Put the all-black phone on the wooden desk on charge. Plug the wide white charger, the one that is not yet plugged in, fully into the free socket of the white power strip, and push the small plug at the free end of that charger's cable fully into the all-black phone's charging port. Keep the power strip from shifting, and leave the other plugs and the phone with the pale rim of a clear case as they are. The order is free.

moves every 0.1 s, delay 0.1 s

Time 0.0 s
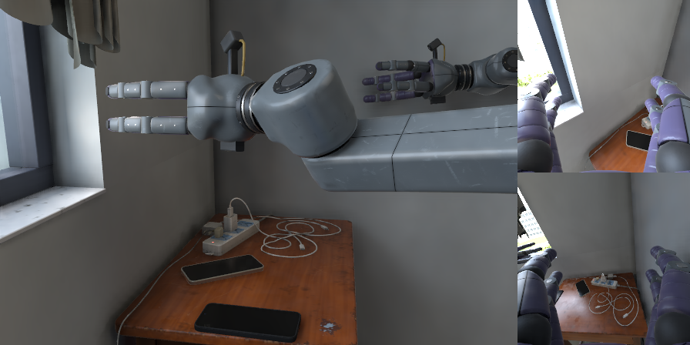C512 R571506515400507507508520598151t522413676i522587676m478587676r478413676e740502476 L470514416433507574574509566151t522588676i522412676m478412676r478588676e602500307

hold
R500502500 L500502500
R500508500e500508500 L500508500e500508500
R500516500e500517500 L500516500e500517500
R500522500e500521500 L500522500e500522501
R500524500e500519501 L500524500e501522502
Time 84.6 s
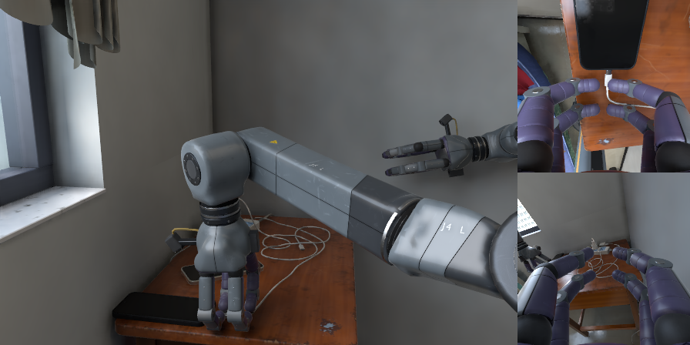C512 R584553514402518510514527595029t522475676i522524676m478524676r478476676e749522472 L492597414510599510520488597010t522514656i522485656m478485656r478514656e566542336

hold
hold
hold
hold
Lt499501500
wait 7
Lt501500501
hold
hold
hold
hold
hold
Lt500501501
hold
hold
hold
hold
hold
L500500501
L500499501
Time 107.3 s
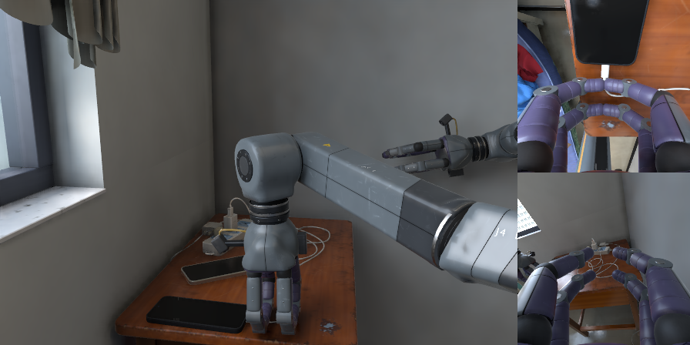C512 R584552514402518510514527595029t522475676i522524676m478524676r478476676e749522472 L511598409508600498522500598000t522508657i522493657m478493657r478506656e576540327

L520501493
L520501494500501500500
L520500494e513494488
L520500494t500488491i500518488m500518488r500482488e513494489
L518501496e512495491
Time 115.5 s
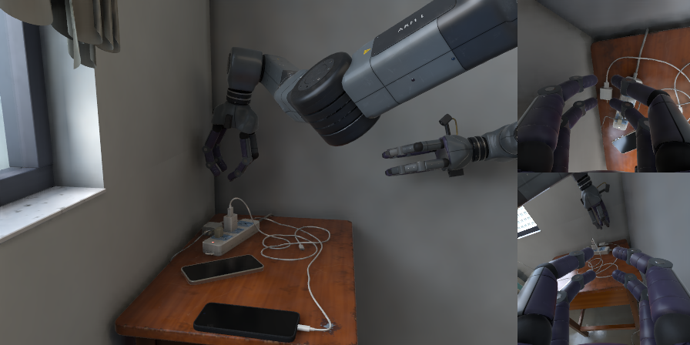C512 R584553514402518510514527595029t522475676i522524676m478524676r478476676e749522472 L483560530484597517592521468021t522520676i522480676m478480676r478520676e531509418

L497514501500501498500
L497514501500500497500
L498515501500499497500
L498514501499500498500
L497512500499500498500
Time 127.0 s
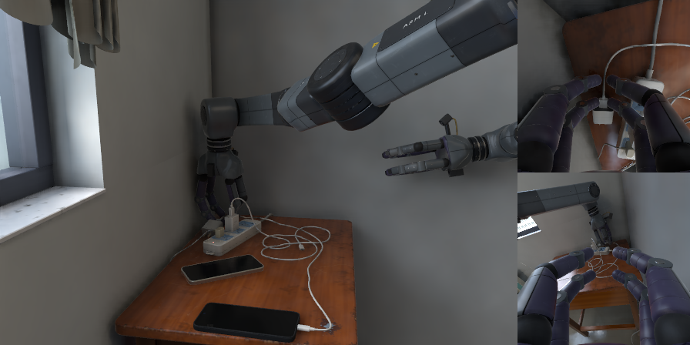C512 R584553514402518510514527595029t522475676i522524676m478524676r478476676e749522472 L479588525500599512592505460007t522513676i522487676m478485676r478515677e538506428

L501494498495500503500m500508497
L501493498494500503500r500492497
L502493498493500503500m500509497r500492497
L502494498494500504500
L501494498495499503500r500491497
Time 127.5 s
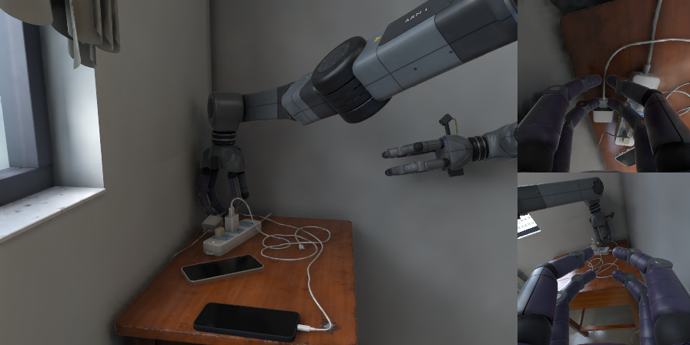C512 R584553514402518510514527595029t522475676i522524676m478524676r478476676e749522472 L480585524494600502591506460007t522513676i522487676m478485676r478515676e540503432

L501496498497499502500m500509496
Lm500510496
L500500499499500500500r500490497
hold
Lm500510496r500489496
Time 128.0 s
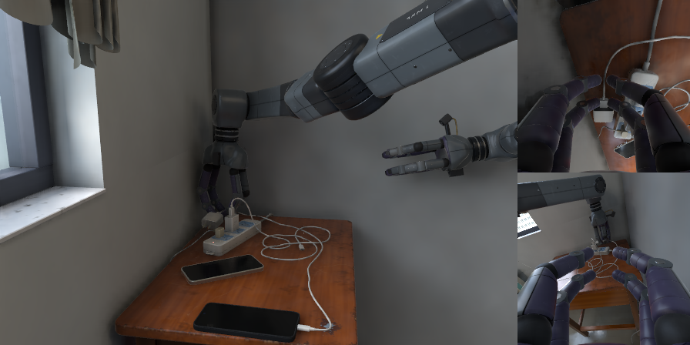C512 R584553514402518510514527595029t522475676i522524676m478524676r478476676e749522472 L480584523493600499592506460007t522513676i522487676m478485676r478515677e541502433

hold
Lm500511496
Lr500488496
L500500500r500488495
hold
Lm500512496r500488495
Lr500488495
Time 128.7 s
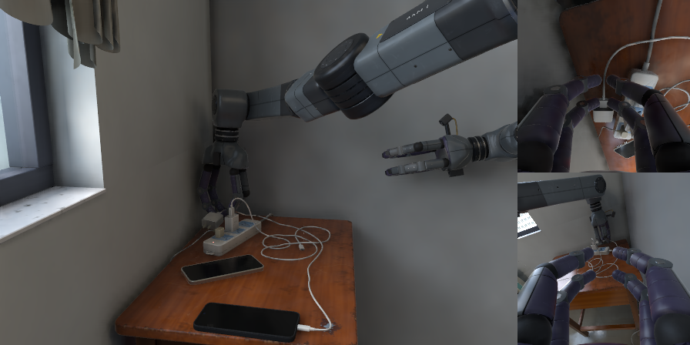C512 R584553514402518510514527595029t522475676i522524676m478524676r478476676e749522472 L480584523493600498592506460007t522513676i522487676m478485676r478515676e541502433

Lr500487495
Lm500513495
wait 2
Lm500514495
L501500500r500486495
Lm500514494
Lr500486494
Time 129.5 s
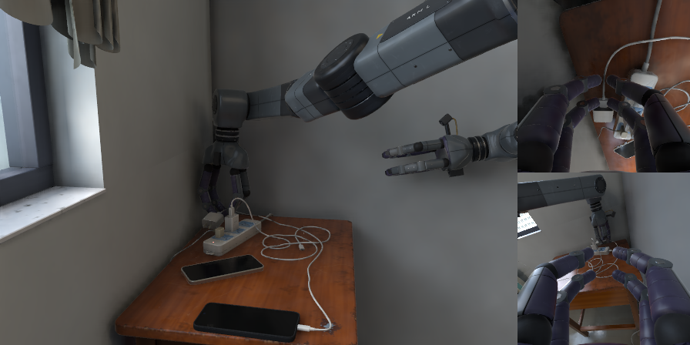C512 R584553514402518510514527595029t522475676i522524676m478524676r478476676e749522472 L480584523493600499592506460007t522513676i522487676m478485677r478515676e541502433

Lm500515494
Lr500485494
L500498500m500515494
L500497500
L501495500
L502494500r500485493
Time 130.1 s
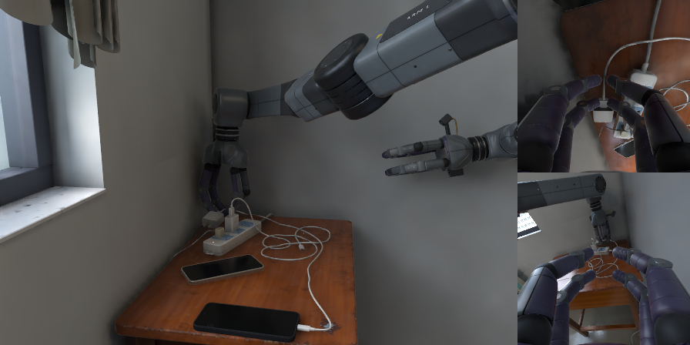C512 R584553514402518510514527595029t522475676i522524676m478524676r478476676e749522472 L480583523493600499592506460007t522513676i522487676m478485676r478515676e541502433

L502494501m500516493r500484493
L501496501
L501497501
hold
hold
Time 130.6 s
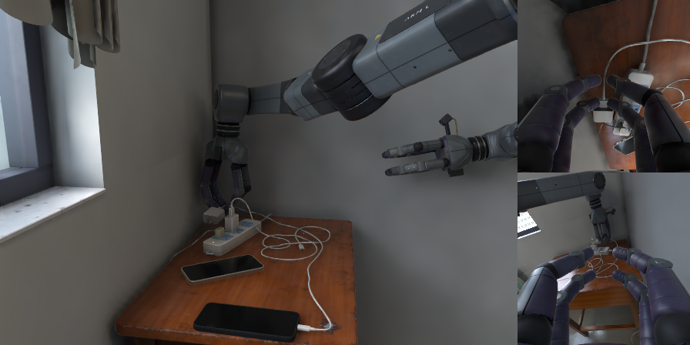C512 R584553514402518510514527595029t522475676i522524676m478524676r478476676e749522472 L481581524493600498592506460007t522513676i522487676m478485676r478515676e540502432

Lt500503500i500496500m500510496r500489496
Lt500510500i500493500m500513495r500487495
Li500493500
Li500493500
hold
hold
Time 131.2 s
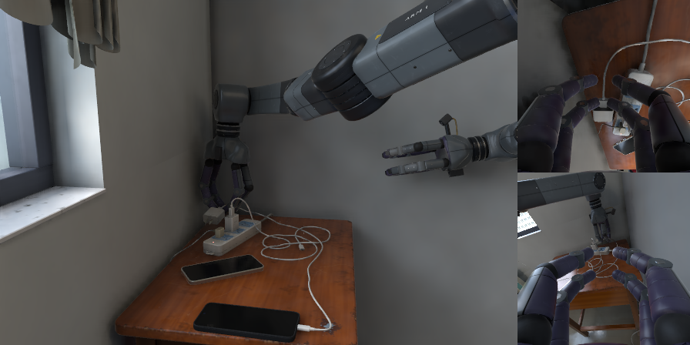C512 R584553514402518510514527595029t522475676i522524676m478524676r478476676e749522472 L481581524493600498592506460025t522523676i522479676m478485676r478515676e540502432

hold
hold
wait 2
L500497500501499501500
L501494501503498501500
L501491501505495501500
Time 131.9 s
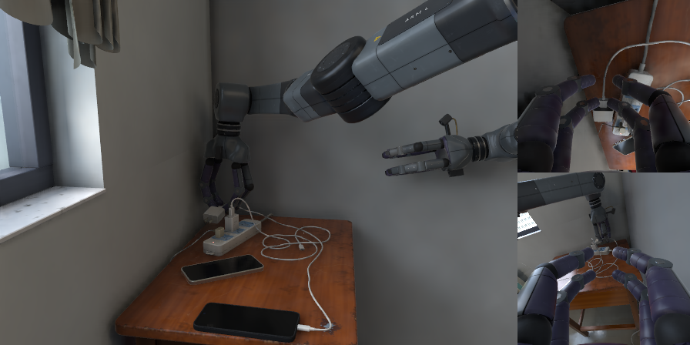C512 R584553514402518510514527595029t522475676i522524676m478524676r478476676e749522472 L481580524492600501592508462027t522523676i522477676m478485676r478515676e539504430

L501488502507493502500
L501487502509491503500
L502487502511490503500
L502488501512489504500e491519470
L503491500512488504500
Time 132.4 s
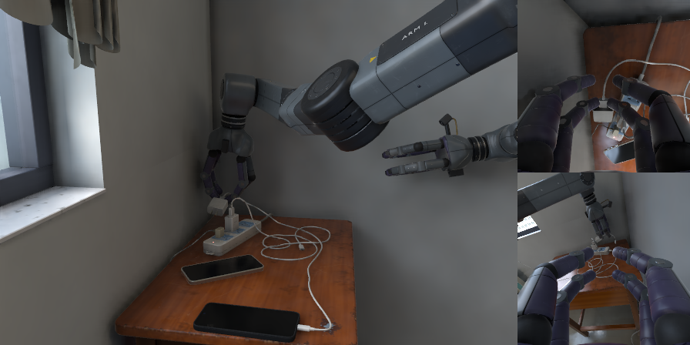C512 R584553514402518510514527595029t522475676i522524676m478524676r478476676e749522472 L482573526484597517596519481027t522523676i522477676m478485676r478515676e534514415

L503493500513488503500
L503494501513489503500
L502494501512489504500
L503494501512488504500
L503495500513488504500
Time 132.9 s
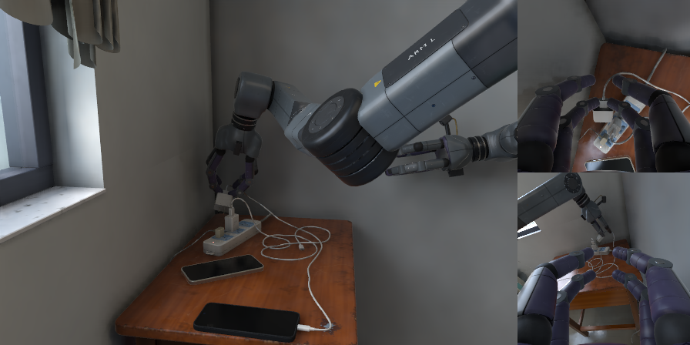C512 R584553514402518510514527595029t522475676i522524676m478524676r478476676e749522472 L483569527472590535596526509027t522523676i522477676m478485676r478515676e534524402

L503495500513489504500
L503495500512489504500
L503494500512488504500
L504496499513488504500
L505497498513488505500e510513485
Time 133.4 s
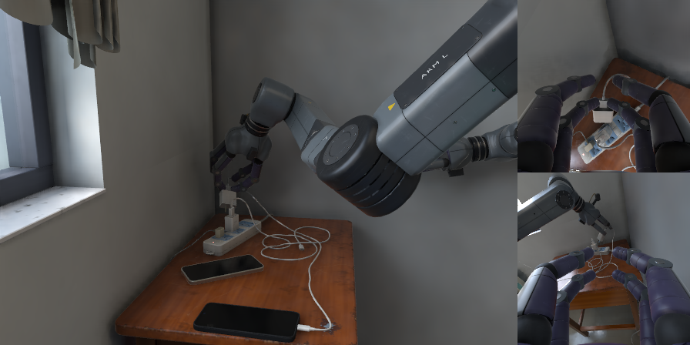C512 R584553514402518510514527595029t522475676i522524676m478524676r478476676e749522472 L484566527457577547589527537027t522523676i522477676m478485676r478515676e539532393

L506498495512488505500
L506499493512488504500
L507500492513488504500
L507500493513489505500
L506500492512489505500
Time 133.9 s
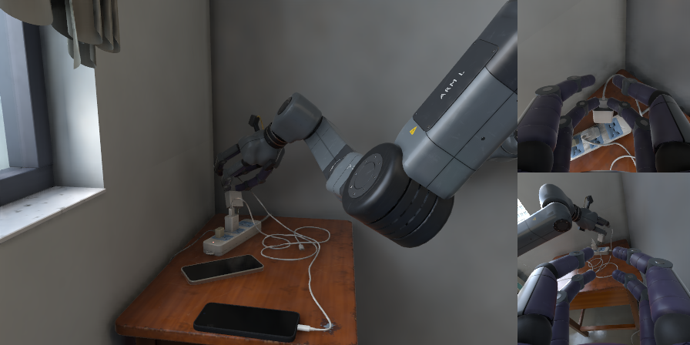C512 R584553514402518510514527595029t522475676i522524676m478524676r478476676e749522472 L487564524440561552576521562027t522523676i522477676m478485676r478515676e547540385

L506500492512488504500
L507501492513488504500
L506501492513488505500e516509495
L506500492512488505500e516508497
L506501493512489504500e523510501
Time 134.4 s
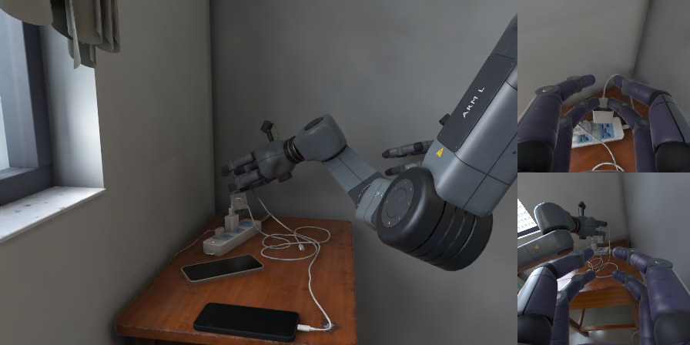C512 R584553514402518510514527595029t522475676i522524676m478524676r478476676e749522472 L489564519425544549558509581027t522523676i522477676m478485676r478515676e557546382

L505503494510490503500e528511503
L504504494507492503500e527509504
L502505495505495502500e521506503
L500506497e514504501
L499505498501499501500e511503501
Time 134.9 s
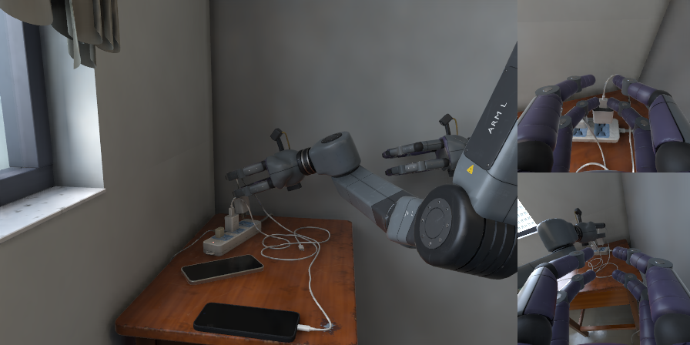C512 R584553514402518510514527595029t522475676i522524676m478524676r478476676e749522472 L491566516418535545548500588027t522523676i522477676m478485676r478515676e569550383

L500503499e509503502
L500502499
hold
hold
hold
hold
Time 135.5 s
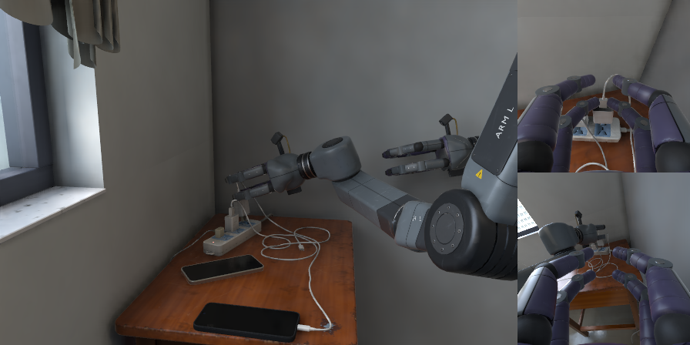C512 R584553514402518510514527595029t522475676i522524676m478524676r478476676e749522472 L491567516417534544547500588027t522523676i522477676m478485676r478515676e571551383

L501501500500501502500e504501499
L501502500501501503500e507502499
L502503500501501503500e507502498
L501503500501501503500e506501498
Le504501498
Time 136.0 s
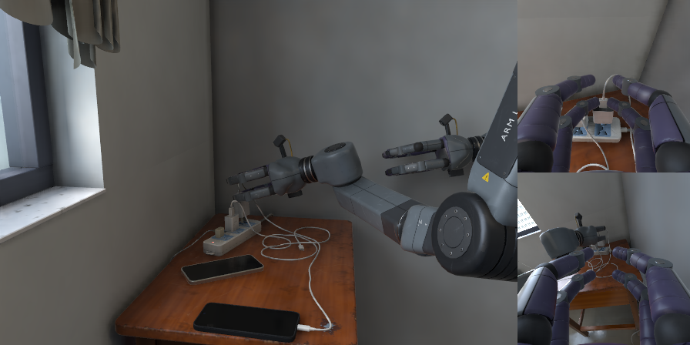C512 R584552514402518510514527595029t522475676i522524676m478524676r478476676e749522472 L491568516416530546548501588027t522523676i522477676m478485676r478515676e575551383

hold
hold
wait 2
L500501499501501500500
L500502499
L500503499
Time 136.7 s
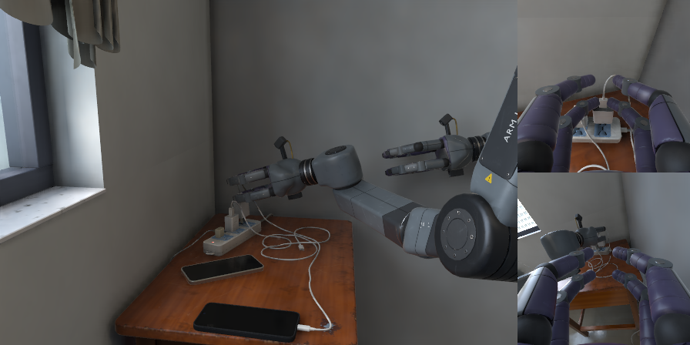C512 R584553514402518510514527595029t522475676i522524676m478524676r478476676e749522472 L491568516417529547549500587027t522523676i522477676m478485676r478515676e575552382

L500504500501501500500
L500504500
L500503499
L500503500
L500503500
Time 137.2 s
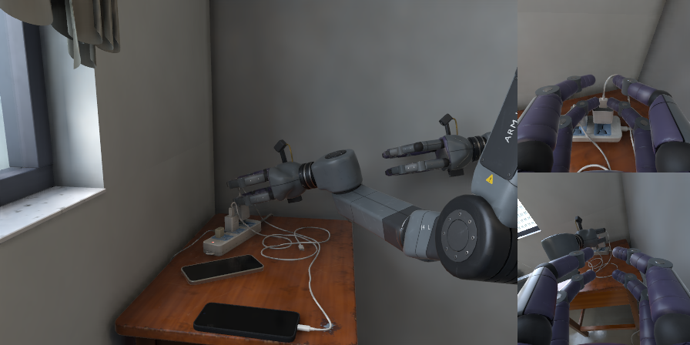C512 R584553514402518510514527595029t522475676i522524676m478524676r478476676e749522472 L492569516417529548550499587027t522523676i522477676m478485676r478515676e574552382

L500503500
hold
hold
L500503500499500499500
L500502500498500498500
L500502500497500496500
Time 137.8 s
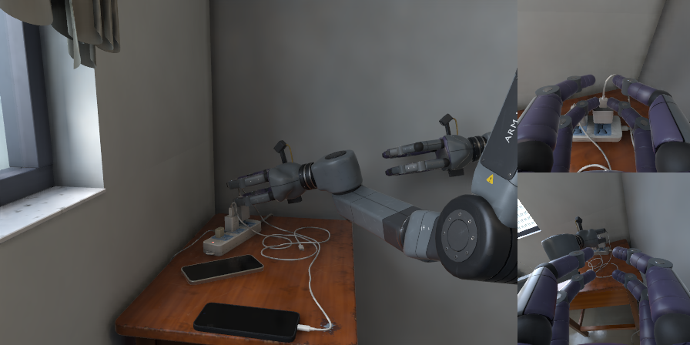C512 R584552514402518510514527595029t522475676i522524676m478524676r478476676e749522472 L492570516417530548550500587027t522523676i522477676m478485676r478515676e575552382

L500502500497500495500
L500502499497500494500
L500503499497500494500
L500503500496499495500
L501503500496499495500
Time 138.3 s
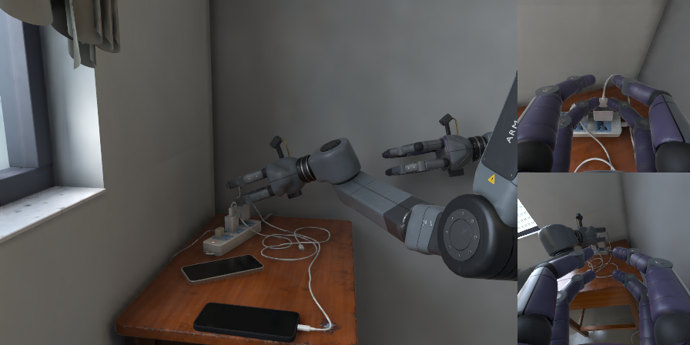C512 R584552514402518510514527595029t522475676i522524676m478524676r478476676e749522472 L492570516420540545550501587027t522523676i522477676m478485676r478515676e576552385

L501503500496500494500
L500503500496500494500
L500503500497500495500
L500503500498500496500
hold
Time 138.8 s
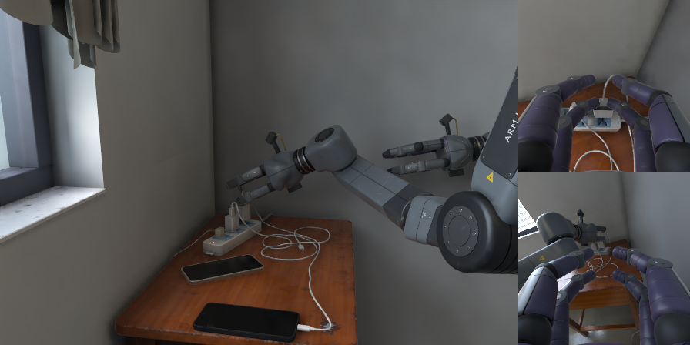C512 R584552514402518510514527595029t522475676i522524676m478524676r478476676e749522472 L492570516424549543550501587027t522523676i522477676m478486676r478514676e577551388

hold
hold
hold
hold
hold
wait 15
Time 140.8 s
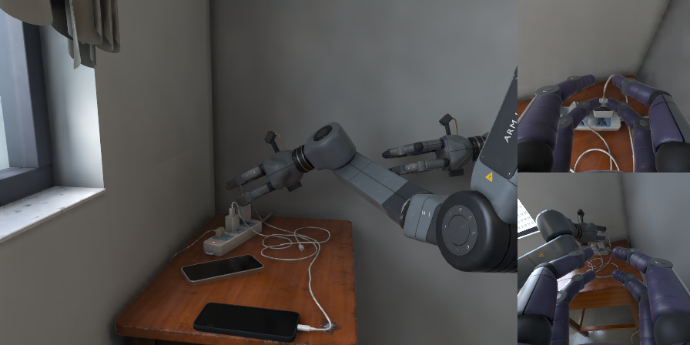C512 R584553514402518510514527595029t522475676i522524676m478524676r478476676e749522472 L492570516425550543550501587027t522523676i522477676m478488675r478512675e577551388

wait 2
L500504499
L500505499
L501508499500500500500
L501511499
L501513498500500500500
L500513499
L501515499
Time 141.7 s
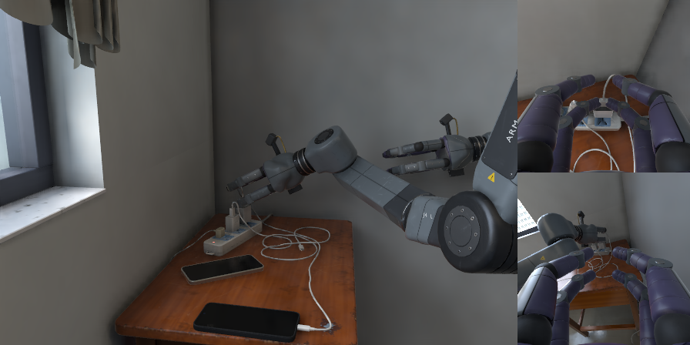C512 R584552513402518510514527595029t522475676i522524676m478524676r478476676e749522472 L492571516424547544550501586027t522523676i522477676m478487675r478513675e578552387

L501517498499500499500
L501518498
L500519498499500498500
L500519498499500498500
hold
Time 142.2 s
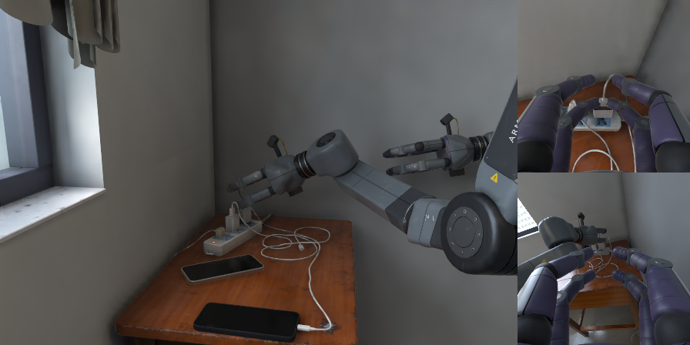C512 R584552513402518510514527595029t522475676i522524676m478524676r478476676e749522472 L492572516423546545551500586027t522523676i522477676m478486676r478514676e578552386

hold
L500520499
L500521499
L501522498
L501524498
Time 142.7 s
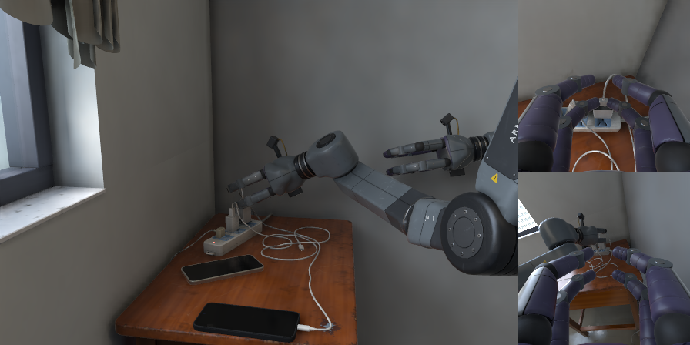C512 R584552513402518510514527595029t522475676i522524676m478524676r478476676e749522472 L492572516423546545551500586027t522523676i522477676m478485676r478514676e578552386

L500522498
L500523498
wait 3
L500524499
L500525499
L500526499
L500527499
hold
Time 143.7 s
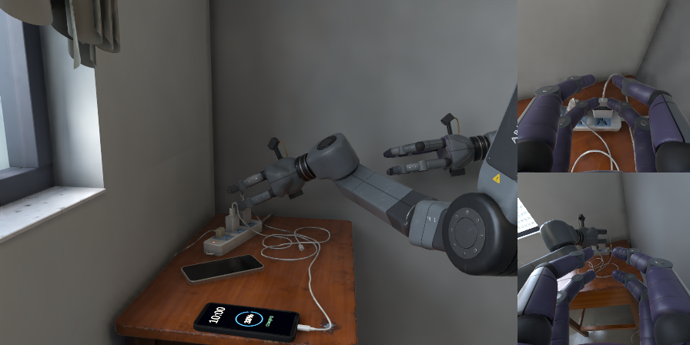C512 R585552513402518510514527595029t522475676i522524676m478524676r478476676e749522472 L493573516423545545551500586027t522523676i522477676m478485676r478514675e578552386

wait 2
L499524498498500497500
L499520499e498500496
L499513499499500498500
L500507499499500499500
L500503500500500500500
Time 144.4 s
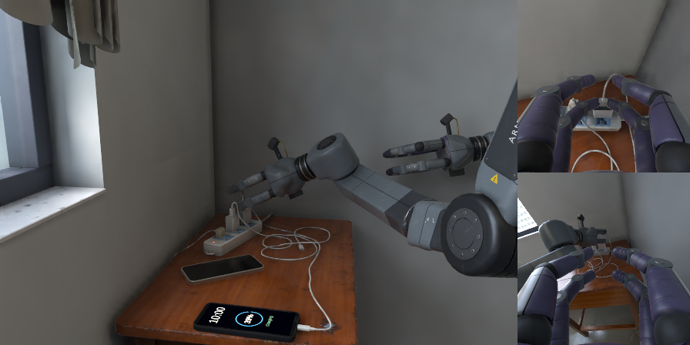C512 R584552514402518510514527595029t522475676i522524676m478524676r478476676e749522472 L493573515423545545551500586027t522523676i522477676m478485676r478514676e577552385

L500500500
hold
hold
Lt500497500i500503500m500494500r500506500
Lr500507500
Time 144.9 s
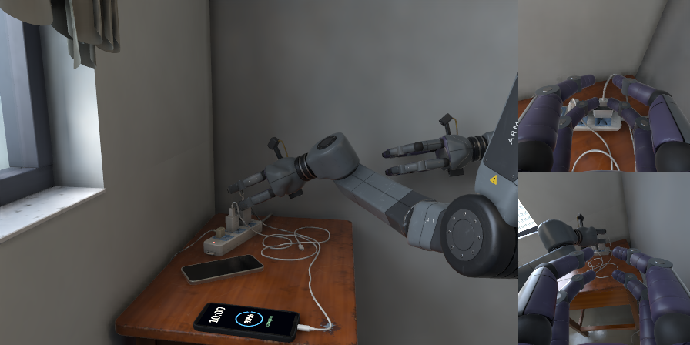C512 R584552514402518510514527595029t522475676i522524676m478524676r478476676e749522472 L493573515423545545551500586026t522522676i522477676m478484676r478515676e578552385

L500500500m500493500r500508500
L500499500m500494500r500504500
Lr500501500
L502497499r500498500
L504495498
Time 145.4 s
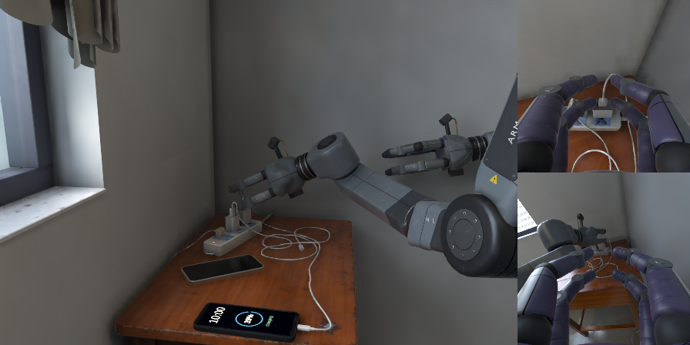C512 R584552514402518510514527595029t522475676i522524676m478524676r478476676e749522472 L493572515423545545551500586021t522520676i522480676m478478676r478521676e578552385

L506494496m500499500
L509493495m500501500
L513490493m500502500
L516488491m500503500e506502490
L518486488e507502488
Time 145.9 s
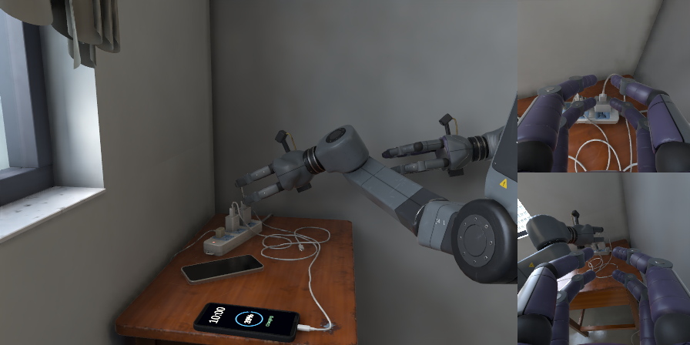C512 R584552514402518510514527595029t522475676i522524676m478524676r478476676e749522472 L499567512423545546551499586021t522520676i522480676m478479676r478520676e581553381

L518483484499500498500e510502488
L516479479496500495500e510502491
L512474475494499492500e509501495
L507471472494499489500e507500502
L504471471493500487500e504500508
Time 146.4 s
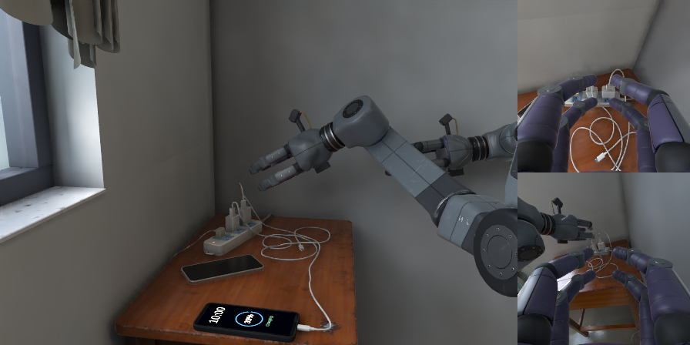C512 R584552514402518510514527595029t522475676i522524676m478524676r478476676e749521472 L507553498431559542551499586021t522520676i522480676m478480676r478520676e586554376

L502478477494500489500e501500510
L501485486495499493500
L500493494
hold
hold
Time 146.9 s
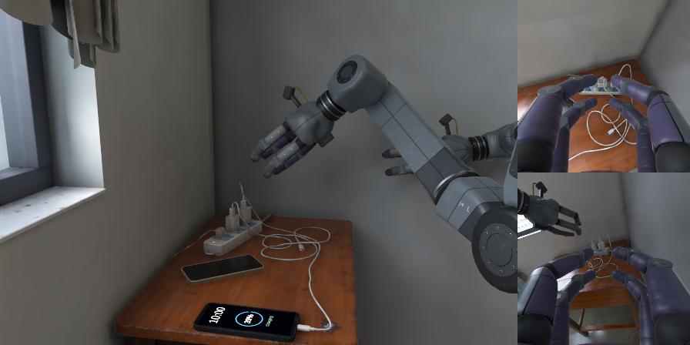C512 R584553514402518510514527595029t522475676i522524676m478524676r478476676e749522472 L508548492436567538551500586021t522520676i522480676m478480676r478520676e586554380

L500500499
hold
L500500500
hold
hold
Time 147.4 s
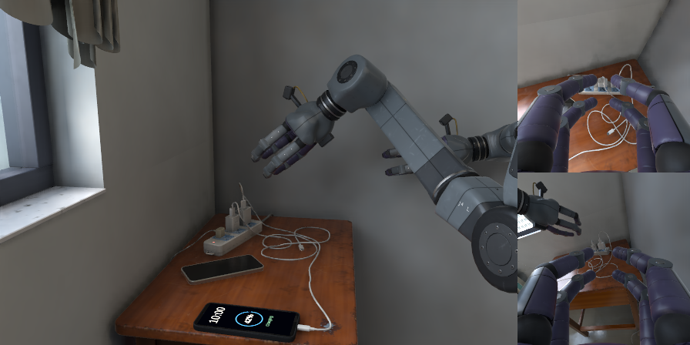C512 R584553514402518510514527595029t522475676i522524676m478524676r478476676e749522472 L508548492436567538551500586021t522520676i522480676m478480676r478520676e586554380

hold
hold
hold
hold
hold
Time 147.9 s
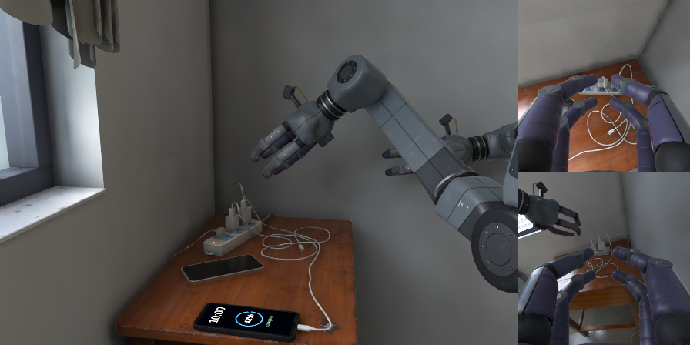C512 R584553514402518510514527595029t522475676i522524676m478524676r478476676e749522472 L508548492436567538551500586021t522520676i522480676m478480676r478520676e586554380

done
